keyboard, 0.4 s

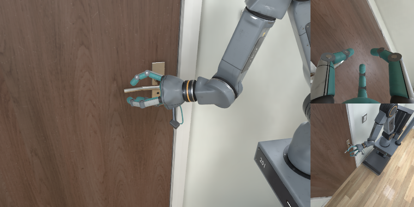R -51 491 755, -92 26 29, -36 -84 -40, 48, tips 0 -32 147, 27 16 146, -28 16 146. Camera 1532, 1 57 82, 100 -1 0

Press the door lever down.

> d8 f10 w42 k4 e7 j10
